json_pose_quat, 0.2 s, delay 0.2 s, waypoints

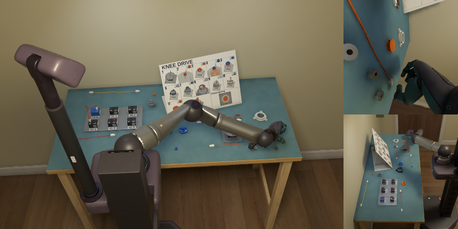R 355 -707 28, 6 -72 -69, 100 3 7, 12, tips 17 28 106, 18 67 108, 6 43 74, -10 40 66, -22 39 60. Base. Camera -791 -227 1429, 69 4 -72, -1 -100 -7
{"arm": {"position": [0.355, -0.707, 0.028], "rotation": [0.301, 0.651, 0.650, -0.250], "gripper": 0.012, "thumb": [0.017, 0.028, 0.106], "index": [0.018, 0.067, 0.108], "middle": [0.006, 0.043, 0.074], "ring": [-0.010, 0.040, 0.066], "little": [-0.022, 0.039, 0.060]}, "base": [0.000, 0.000, 0.000]}

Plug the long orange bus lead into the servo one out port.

{"arm": {"position": [0.353, -0.707, 0.020], "rotation": [0.301, 0.652, 0.650, -0.251], "gripper": 0.011, "thumb": [0.017, 0.028, 0.107], "middle": [0.006, 0.044, 0.074], "ring": [-0.010, 0.040, 0.065], "little": [-0.021, 0.039, 0.059]}}
